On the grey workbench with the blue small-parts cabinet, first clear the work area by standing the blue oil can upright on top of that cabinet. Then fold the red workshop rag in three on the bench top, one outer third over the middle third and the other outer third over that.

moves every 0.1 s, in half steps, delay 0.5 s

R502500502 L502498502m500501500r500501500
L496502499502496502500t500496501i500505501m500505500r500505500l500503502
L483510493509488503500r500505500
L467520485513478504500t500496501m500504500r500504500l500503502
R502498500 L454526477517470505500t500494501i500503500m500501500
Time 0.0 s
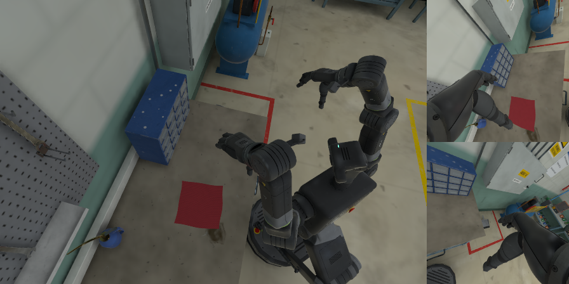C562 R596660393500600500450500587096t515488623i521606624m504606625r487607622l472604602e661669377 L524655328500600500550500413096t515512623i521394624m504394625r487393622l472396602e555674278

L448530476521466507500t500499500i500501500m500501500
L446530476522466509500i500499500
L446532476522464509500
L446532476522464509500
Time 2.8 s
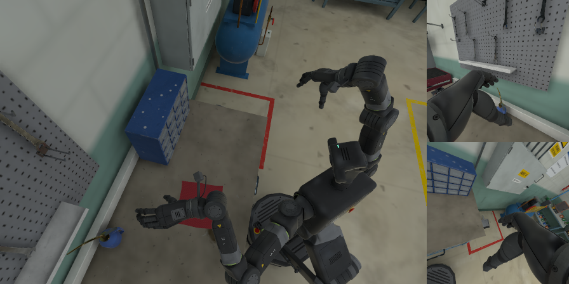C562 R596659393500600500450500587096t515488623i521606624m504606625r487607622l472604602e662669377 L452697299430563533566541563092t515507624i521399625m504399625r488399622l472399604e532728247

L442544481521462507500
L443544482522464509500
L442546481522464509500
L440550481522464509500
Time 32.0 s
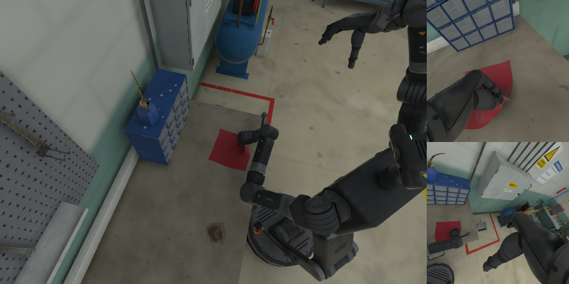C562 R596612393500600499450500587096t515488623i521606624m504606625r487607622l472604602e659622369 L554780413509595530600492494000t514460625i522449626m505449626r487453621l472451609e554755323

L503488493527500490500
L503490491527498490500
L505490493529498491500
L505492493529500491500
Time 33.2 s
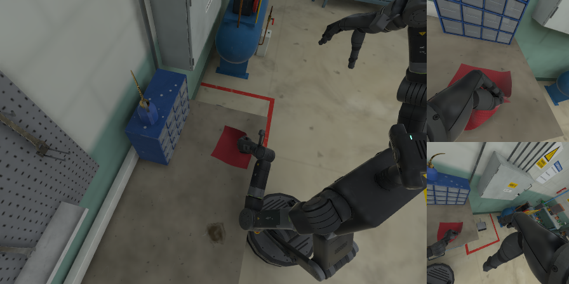C562 R596612393500600500450500587096t515488623i521606624m504606625r487607622l472604602e659622369 L555773410523561576597481487000t514460625i522450626m505449626r487453621l472451609e554763296

L492504487527498492500
L484508476525498492500
L475512467521500495500e508496446
L461520457508500499500
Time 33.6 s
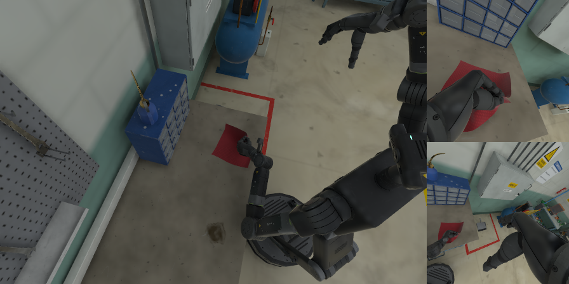C562 R596612393500600500450500587096t515488623i521606624m504606625r487607622l472604602e659622369 L555773409526545585596478482000t514460625i522450626m505449626r487453621l472451609e556764287

L454526452494500503500
L464528449487498508500
L482524450484498517500
L502518457487498522500
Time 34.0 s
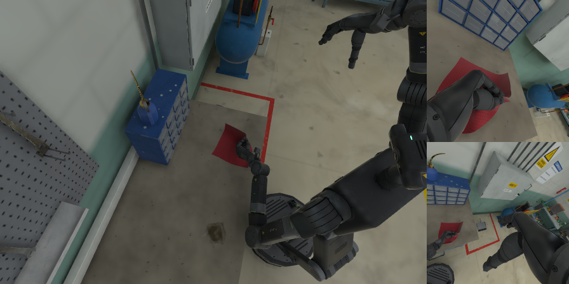C562 R596612393500600500450500587096t515488623i521606624m504606625r487607622l472604602e659622369 L553773406527528592595476479000t514460625i522450626m505449626r487453621l472451609e560765278

L515510465492498528500
L524506474496498529500e537512476
L531504479498498529500e541514479
L532504485498498527500
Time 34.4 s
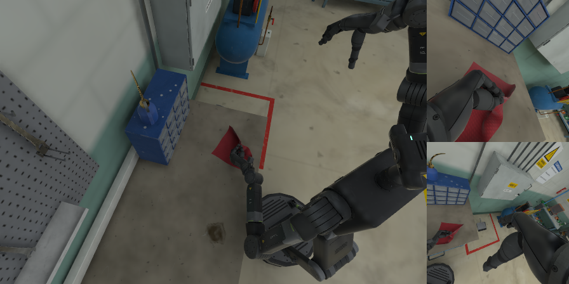C562 R595612393500600500450500587096t515488623i521606624m504606625r487607622l472604602e659622369 L545778396526532591596478480000t514460625i522450626m505449626r487453621l472451609e557761269

L533502489499498522500
L521500495500500514500
hold
hold
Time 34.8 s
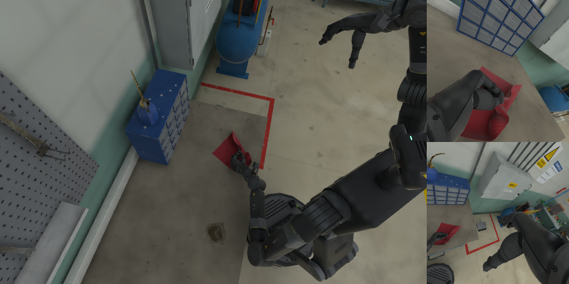C562 R596611393500600500450500587096t515488623i521606624m504606625r487607622l472604602e659622369 L548781389519541590598495482000t514460625i522450626m505449626r487453621l473451609e562762264

hold
hold
hold
L500500502
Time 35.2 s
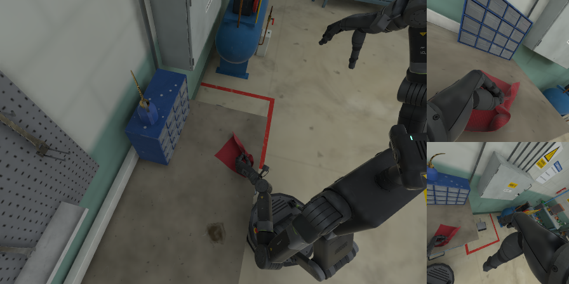C562 R596612393500600500450500587096t515488623i521606624m504606625r487607622l472604602e659622369 L552781387513543589598507483000t514460625i522450626m505449626r487453621l474451609e568764262

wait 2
Rt521512500i500497501m500510498r499509497l497507495 L500500502
hold
Rt517514499
Rt508508499 L500500502
Rm500501500
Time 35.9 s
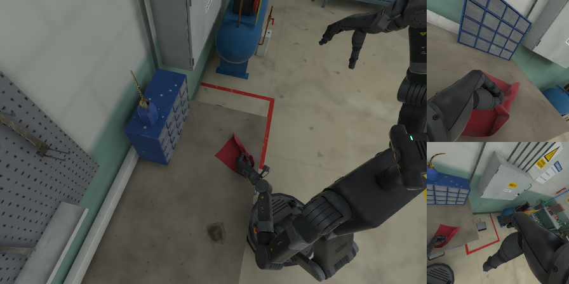C562 R596612393500600500450500587096t515488623i521606624m504606625r487607622l472604602e659622369 L552781387513543589598507482000t514460625i522450626m505449626r487453621l474451609e568764262

Rt504502499
Rt504500499
hold
Rt504500499
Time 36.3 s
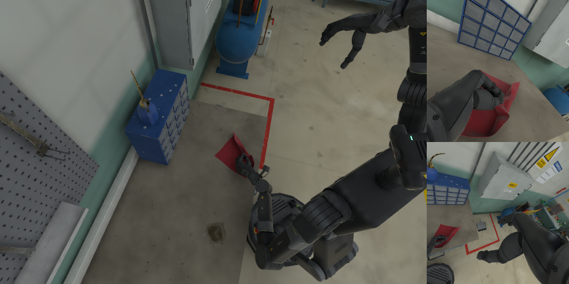C562 R596611393500600500450500587091t537503623i521603625m504616623r487615619l470608600e659622369 L552781387513543589598507482000t514460625i522450626m505449626r487453621l474451609e568764262

hold
Rt503500499
Rt503500499
Rt504500499
hold
Rt504500499
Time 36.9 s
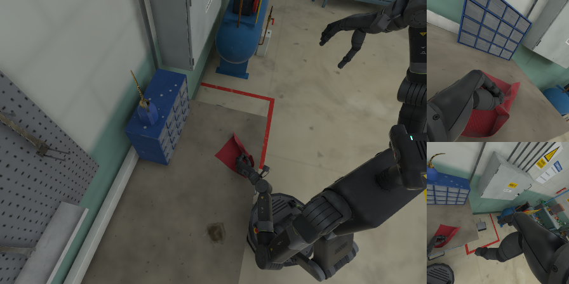C562 R596612393500600500450500587090t545505621i521603625m504617623r487615619l470609599e659622369 L552781387513543589598507482000t514460625i522450626m505449626r487453621l474451609e568764262

R503498506t504500499
hold
R503500506t503500499
R503500504t503501499
Rt503500499
Rt503500499
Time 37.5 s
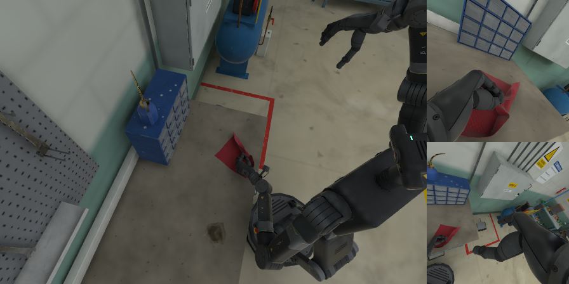C562 R596611393500600500450500587090t551505620i521603625m504617623r487615619l470609599e659622369 L552781387513543589598507482000t514460625i522450626m505449626r487453621l474451609e568764262

R495512505500498500500t467497506i500494500m500484502r501486503l503492505
R485534508500494502500t459504506i500489500m500478502r501480503l503487507e532498538
R472562514500490502500i500489500r501483502l502489506e549500555
R463584520498486502500t487508500i500489500m500489500r500488500l500492504e548506563
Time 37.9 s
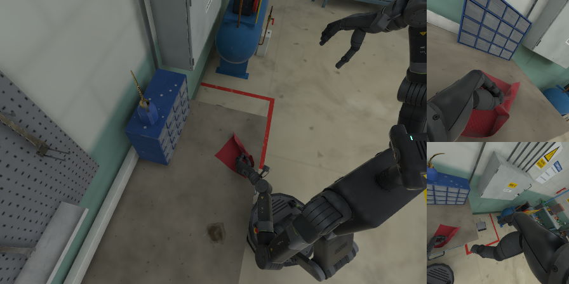C562 R596611393500600500450500587089t555505619i521603625m504617623r487615619l470609599e659622369 L552781387513543589598507482000t514460625i522450626m505449626r487453621l474451609e568764262

R455600521498484502500t497510500i500488500m500489500r500488500l500494503
R450606520498482502500t500514500i500489500m500488500r500488500l500491503
R448608520499482504500t500512500i500489500m500488500r500488500l501489502
R448608520499480504500t500509500i500488500m500488500r500488500l500488501
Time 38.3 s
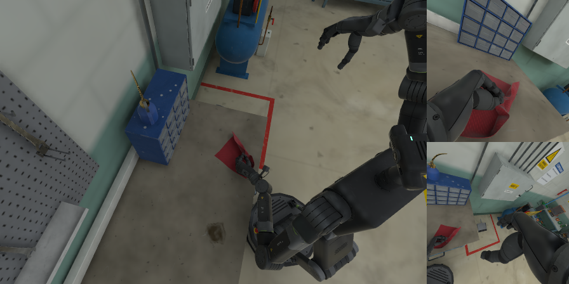C562 R593617394499600500447499585072t518508625i521592625m504597625r488597622l472598606e664622375 L552782387513543589598507482000t514460625i522450626m505449626r487453621l474451609e568764262

R450606520499482504500t500507500i500487500m500488500r500488500l500489500
R452606519499482504500t500502500i500494500m500488500r500488500l500490499
R452604519499482504500t500503500i500496500m500495500r500495500l500490500
R450606520499482504500m500494500r500495500l500496500
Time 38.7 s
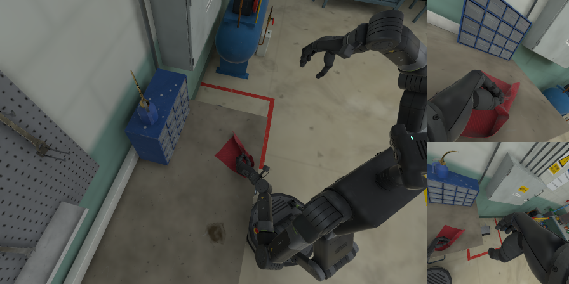C562 R583637397498600499438499578044t515521625i521578626m504583625r488582622l472587610e669627388 L552781387513543589598507482000t514460625i522450626m505449626r487453621l474451609e568764262

R450606518498482502500t500503499i500496499m500499499l500496500
R448608518498482502500t501510497i500494498m500497499
R450608518501482504500t500499500i500501500m500498500
R450606520501482504500t500497501i500502501l500499500
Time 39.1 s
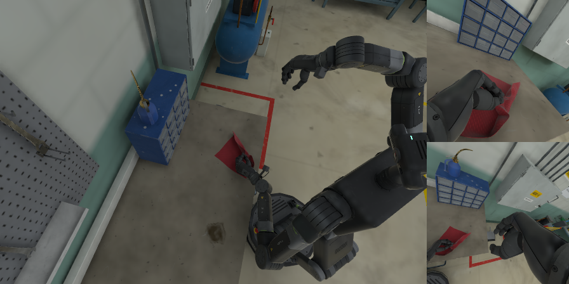C562 R573658401496600498429498570026t515527625i521567626m504569626r488568622l472572609e668635398 L552782387513543589598507482000t514460625i522450626m505449626r487453621l474451609e568764262

R452604519501482504500i500503501
R450606520499482504500
R450608520499482504500
R450608518499482504500
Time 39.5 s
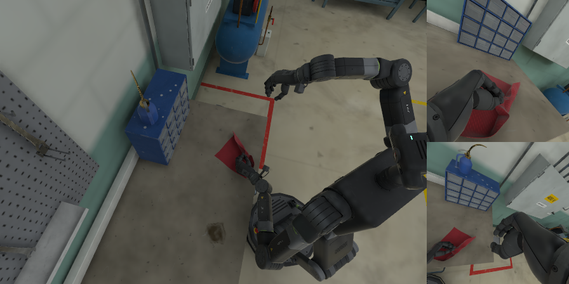C562 R563679404495600497421498561016t516533623i521562624m504566625r488566622l472569609e662645405 L552782387513543589598507482000t514460625i522450626m505449626r487453621l475452609e568764262

R452606515501482504500
R453606513501482504500
R455604509501484504500e462580504
R458606506501486504500e462600504
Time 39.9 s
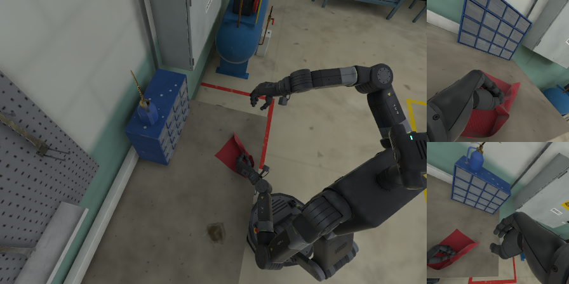C562 R553699407493600496414496551022t515528625i521565625m504565625r488566622l472568609e656658410 L552782387513543589598507482000t514460625i522450626m505449626r487453621l475452609e568764262

R460608502498486502500e465602497
R463606498498488502500
R465606493500488502500e462582479
R466604489500488502500e464586473
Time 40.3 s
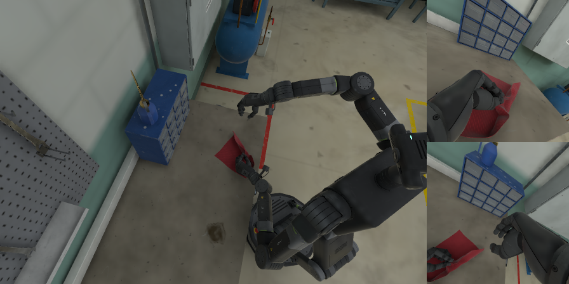C562 R543720409492600495409495540022t515528625i521565625m504565625r488566622l472568609e649672412 L552782387513543589598507482000t514460625i522450626m505449626r487453621l475452609e568764262

R470604486500490502500e465582469
R471604484500492502500
R475602480502492502500
R477598479500492502500
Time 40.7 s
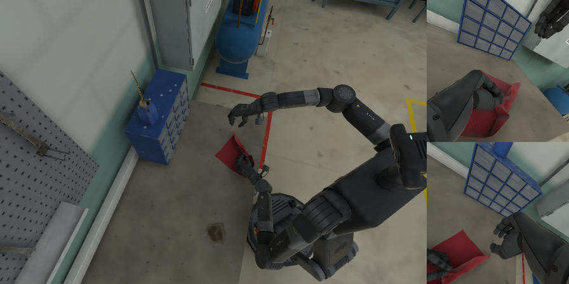C562 R535741409492599494406494532022t515528625i521565625m504565625r488566622l472568609e642690410 L552782387513543589598507482000t514460625i522450626m505449626r487453621l475452609e568764262

R479590479500492502500
R483574484
R488548490502496502500
hold
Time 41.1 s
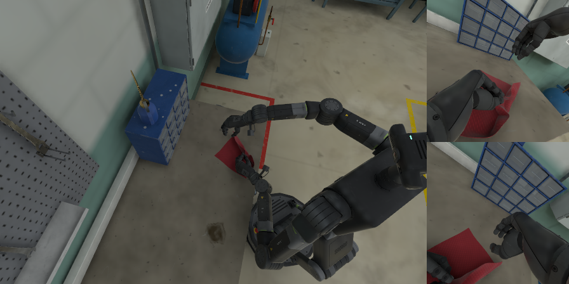C562 R529761406492599493404494526022t515528625i521565625m504565625r488566622l472568609e635704403 L552782387513543589598507482000t514460625i522450626m505449626r487453621l475451609e568764262

R502504498500500500500
hold
hold
hold
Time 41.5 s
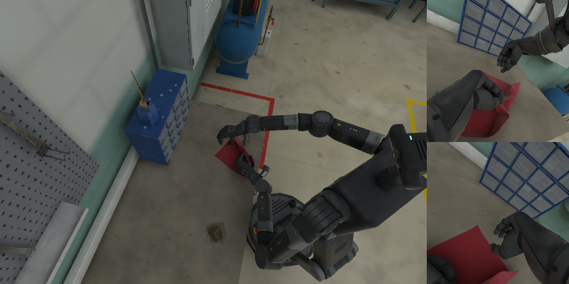C562 R526776402491599493403493522022t515528625i521565625m504565625r488566622l472568609e630714394 L552782387513543589598507482000t514460625i522450626m505449626r487453621l475451609e568764262

hold
R500496500
R500494498
hold
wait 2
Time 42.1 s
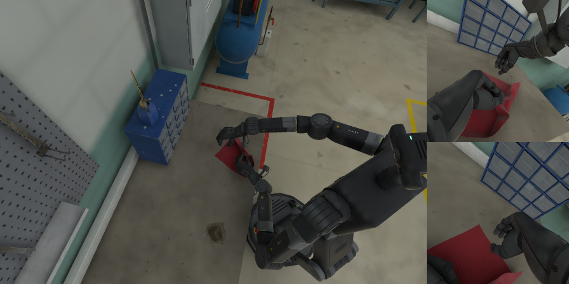C562 R526777402492599493403493522022t515528625i521565625m504565625r488566622l472568609e630714394 L552782387513543589598507482000t514460625i522450626m505449626r487453621l475451609e568764262

R504510489
R507522479
R508534471
R508538474
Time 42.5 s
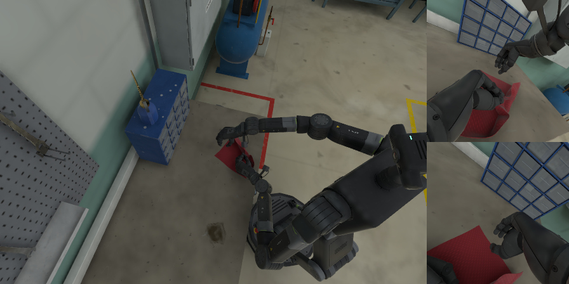C562 R525777402492599493403493522022t515528625i521565625m504565625r488566622l472568609e629714393 L552782387513543589598507482000t514460625i522450626m505449626r487453621l475451609e568764262

R505538481
R504530489502498502500
R503518495
hold
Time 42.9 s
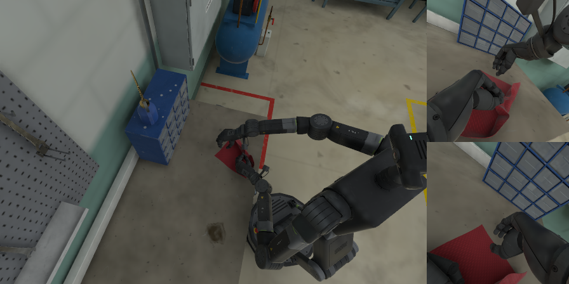C562 R526780399491599493403493522022t515528625i521565625m504565625r488566622l472568609e630716393 L552782387513543589598507482000t514460625i522450626m505449626r487453621l475451609e568764262

hold
R502498502
Rt499500500
hold
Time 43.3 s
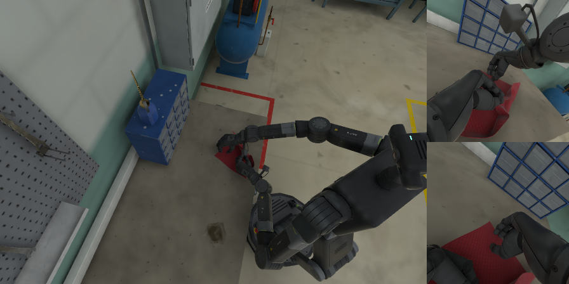C562 R526787396491599494403493521022t515528625i521565625m504565625r488566622l472568609e630719392 L552782387513543589598507482000t514460625i522450626m505449626r487453621l475451609e568764262

R502500500
R502502500
R502504500
R502506500
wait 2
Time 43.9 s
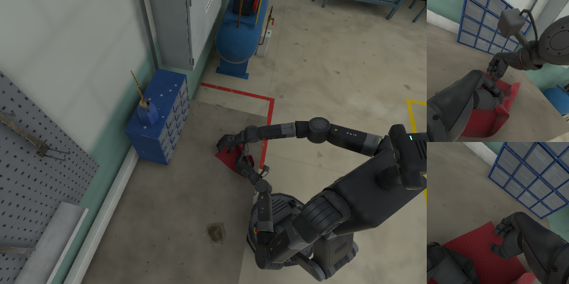C562 R526787396491599494403493521022t515528625i521565625m504565625r488566622l472568609e630719391 L552782387513543589598507482000t514460625i522450626m505449626r487453621l475451609e568764262

R502504502
Rt501499500
hold
hold
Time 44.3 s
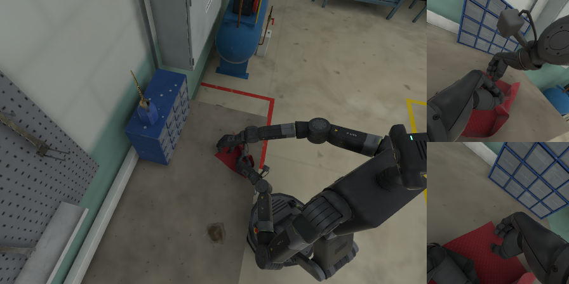C562 R526787396491599494402492521021t514529624i521565625m504565625r488566622l472568609e630719391 L552781387513543589598507482000t514460625i522450626m505449626r487453621l474451609e568764262

L511498492
L520496483
R502506500 L527494476
L526494474
R502504500 L526494474e514494474
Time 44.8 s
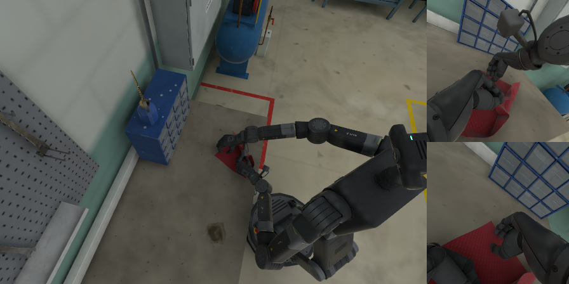C562 R526787396491599494402493521022t515528624i521565625m504565625r488566622l472568609e630719391 L552782387513543589598507482000t514460625i522450626m505449626r487453621l475451609e568764262

L523494478e512494476
L516496487e508496485
R502506502 Le505498493
hold
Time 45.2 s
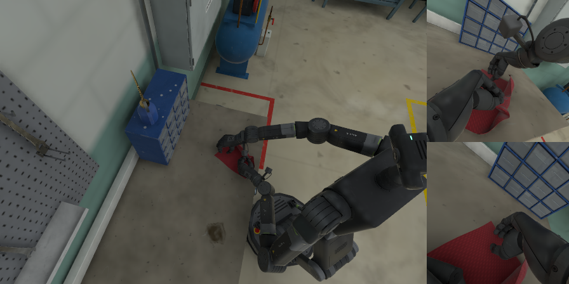C562 R526787396491599494402493521022t515528624i521565625m504565625r488566622l472568609e629719391 L556781383513543589598507482000t514460625i522450626m505449626r487453621l473451609e571764258

hold
hold
hold
Rt500499501
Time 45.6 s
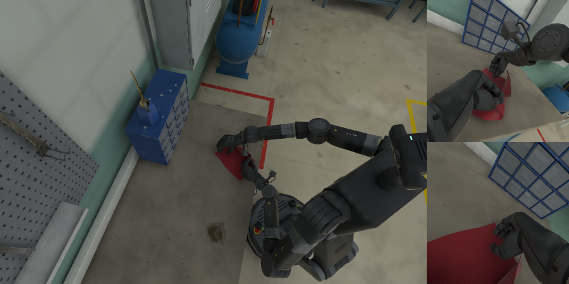C562 R526787396491599494402493521021t515528624i521565625m504565625r488566622l472568609e629719391 L559780380513543589598507482000t514460625i522450626m505449626r487453621l472451609e573763255

hold
L498500500500502500500
L494500499500506500500
L490500498500508500500
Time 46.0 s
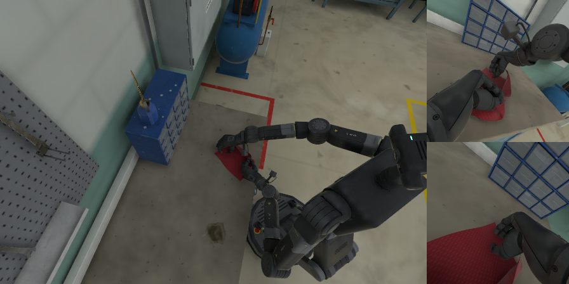C562 R526787396491599494403493521021t515529624i521565625m504565625r488566622l472568609e629719391 L559780380513543589598507482000t514460625i522450626m505449626r487453621l472451609e573763255

R502506500 L488500500500510500500
Rt499498500 L490500500500510500500
L490500500500512500500
Rt500498500 L490500498500512500500
L488500498500510500500
L490500500500510500500
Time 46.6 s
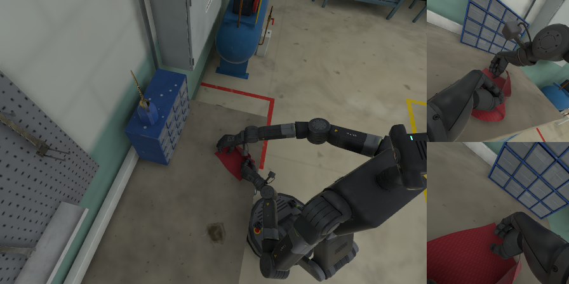C562 R526787396491599494402493521021t515529625i521565625m504565625r488566622l472568609e629719391 L558781379516543589597507479000t514460625i522450626m505449626r487453621l472451609e569761254

R504504501 L490500500500510500500
L492500499500508500500
R502506502
hold
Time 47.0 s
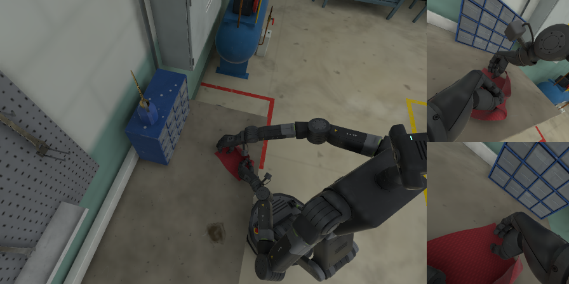C562 R526787396491599494402493521022t515528624i521565625m504565625r488566622l472568609e629719391 L556781379523543587596507471000t514460625i522450626m505449626r487453621l472451609e564757252

hold
R504506501
hold
Lt503478491i498511496m500506497r500499500l499499500
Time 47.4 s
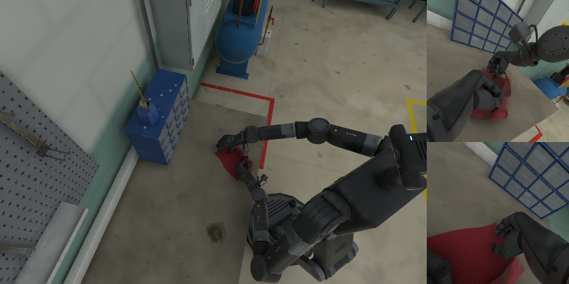C562 R526787396491599494402493521021t515528624i521565625m504565625r488566622l472568609e630719391 L554781378528542586594507466000t514460625i522450626m505449626r487453621l473451609e560755251

Rt500498501 Lt502491496i499499500m499496499r499490502l497491501
Lt501512499i500483501m499485500r499477502l497479502
Lt502523500i500476501m500480500r499473500l500476501
Lt501526500i500477499m500485500r501481499l500479499
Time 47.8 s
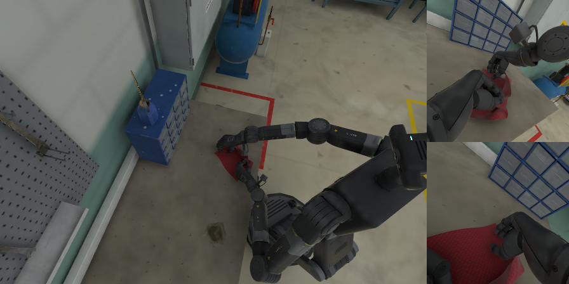C562 R526787396491599494402493521022t515528624i521565625m504565625r488566622l472568609e629719391 L554781378528542586594507466000t514460625i522450626m505449626r487453621l473451609e560755251

Lt500515500i500486498m500487500l501488498
Li500495499r501496499l500493499
Lm500495500l500497500
Ll500499500
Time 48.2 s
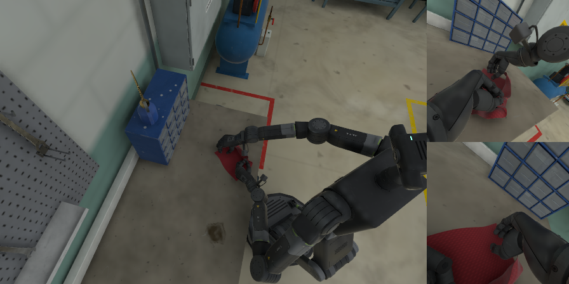C562 R526787396491599494402493521021t515529624i521565625m504565625r488566622l472568609e630719391 L554781378528542586594507466008t515464624i521441627m504439626r486437623l472437611e560755251

hold
hold
hold
hold
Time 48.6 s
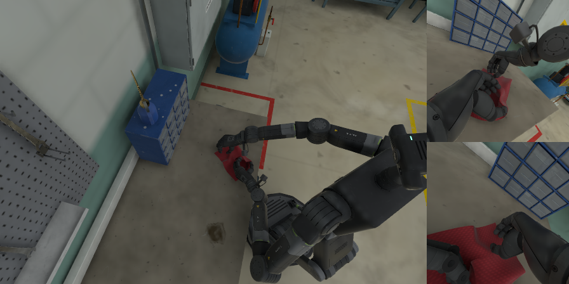C562 R526787396491599494402493521021t515529624i521565625m504565625r488566622l472568609e630719391 L554781378528543586594507466046t515484624i521423625m504423626r487423622l472420609e560755251

hold
hold
hold
Rt500497500
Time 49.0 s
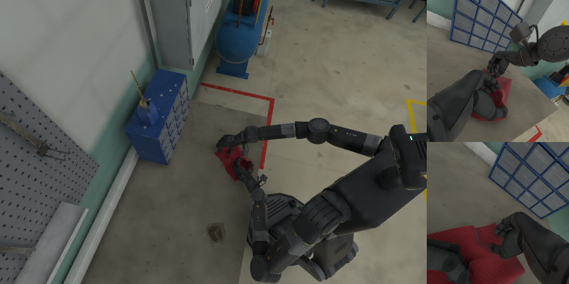C562 R526787396491599494402493521022t515528624i521565625m504565625r488566622l472568609e630719391 L554781378528542586594507466046t515484624i521423626m504423626r487422621l473420609e560755251

hold
hold
Rt500497501
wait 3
L512498488
L520496473e514490472
L518486457500494500500e520482458
R504504501 L505474451500488500500e521478454
L492464449500484500500
R502506502 L482458450500482500500
L479458457500480500500
L480464465500484500500
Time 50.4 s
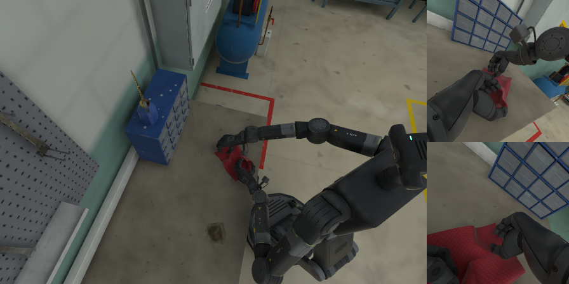C562 R526787396491599494402493521022t515528624i521565625m504565625r488566622l472568609e630719391 L556780374527543586594507467046t515484624i521423626m504423626r487422621l473420609e562753247

L489480481500490500500
L495490495
hold
Rt499498501 L500498502
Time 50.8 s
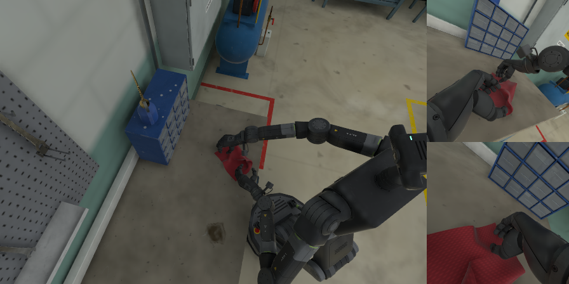C562 R526787396491599494402493521022t515528624i521565625m504565625r488566622l472568609e629719391 L553773364517543589597507478046t515484624i521423626m504423626r487422621l473420609e566748239

hold
R505494503 L501498504496502503500t500505500i500495500m500495500r500495500l500495500
R509472507e512492523 L499494506488506504500t500510500i500489500m500489500r500490500l500490499
R517444518500504500500e529480544 L496488511481512505500t500515500i500485500m500485500r500485500l500487498
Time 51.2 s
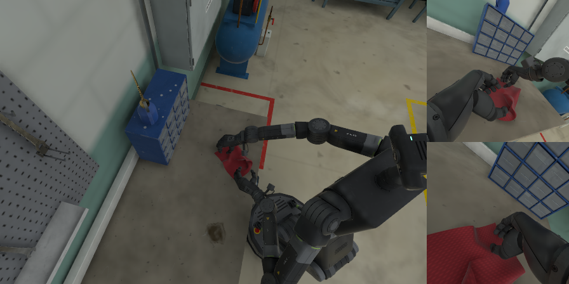C562 R526787396491599494403493521022t515528625i521565625m504565625r488566622l472568609e629719391 L552770361513543590598507482046t515484624i521423626m504423626r487422621l473420609e568747236

R533422529500506500500t500501499 L494484513473518506500t500512500i500488500m500488500l500490498
R553424542500512502500 L492484515467520509500
R577442553502516502500e578470583 L495484517465522511500
R592462559504520501500t500501500e585482576 L495486519465522509500
R599472562504524499500e587488566 L495486519465522509500
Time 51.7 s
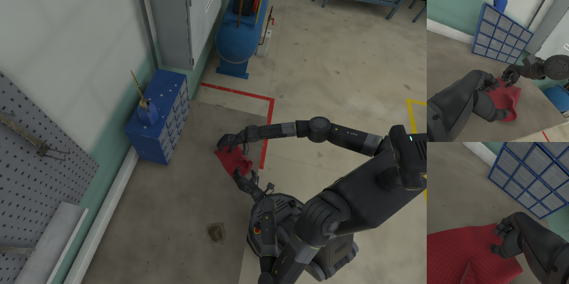C562 R527782397491599494403493522023t515526625i521565625m504565625r488566622l472568609e632718395 L551770362515548586597508479066t515493625i521412626m504412626r487412622l472409608e560744238

R599476562504524499500 L495488517463522510500
R600478561504524499500 L495490517463522510500
R599478562504524501500 L495492519465522509500
R600480561504524501500 L497492521465522509500
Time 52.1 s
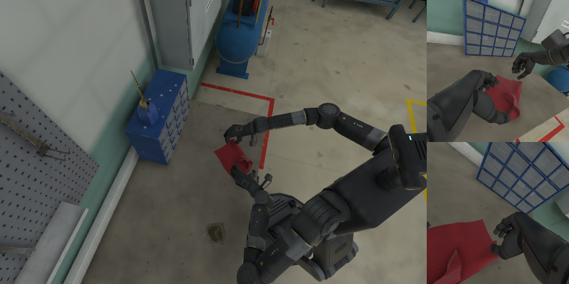C562 R540771407489599497405491531022t515528624i521565625m504565625r488566622l472568609e646712411 L550768364523567571593507463080t515501625i521406626m504406626r487406621l473406607e540731246

R599480562504524499500 L499494522465522509500
R596480560504522499500 L500496524465522509500
R585482552504520499500 L500498526465522509500
R569484542504516499500 L500500526465522509500
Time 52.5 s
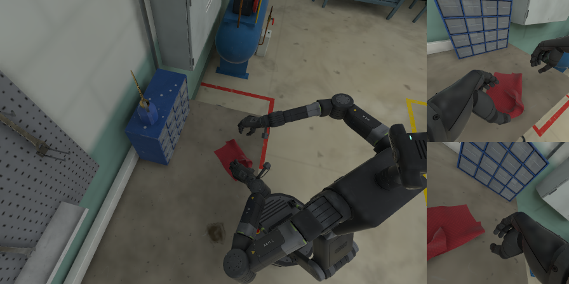C562 R558766419489599502412489546021t515528625i521565625m504565625r488566622l472568609e663709421 L548767367527583549586502450080t515501625i521406626m504406626r487406621l473406607e530724256

R544488526502510500500 L502502528465522509500
R522494513 L503506530465522509500
L505508532465522509500
L505510532465522509500
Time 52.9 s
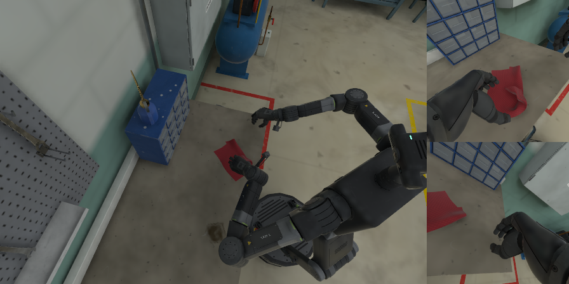C562 R576763431489599506420487558021t515528625i521565625m504565625r488566622l472568609e679707426 L548767371527593525578493438080t515501625i521406626m504406626r487406621l473406607e526729269

R502498500 L507510531465522509500
L507510531465522511500
L507510531467522511500
L505512532467522511500
